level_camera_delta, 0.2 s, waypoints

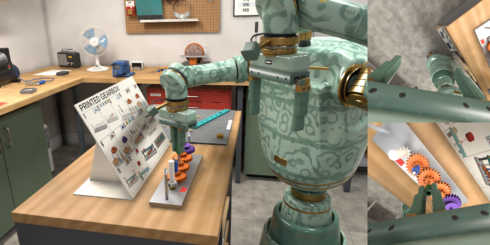R -26 384 927, 0 100 0, -75 0 66, 13. L 173 195 621, 0 100 0, -47 0 88, 110. Base. Camera 490, -1 31 95, 100 3 0

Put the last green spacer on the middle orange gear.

R500514500500500500487 L500500500 B500500500
